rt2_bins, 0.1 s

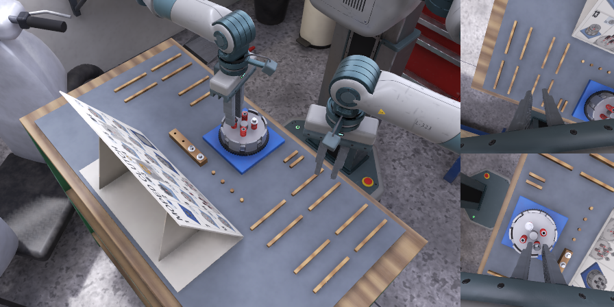R 507 8 112, 0 0 -100, 96 28 0, 22. L 488 288 160, 0 0 -100, 50 -87 0, 24. Camera 976 531 909, -39 -45 -81, -75 66 -1

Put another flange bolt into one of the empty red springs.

0 131 127 136 128 128 146 210 128 128 128 128 128 128 208
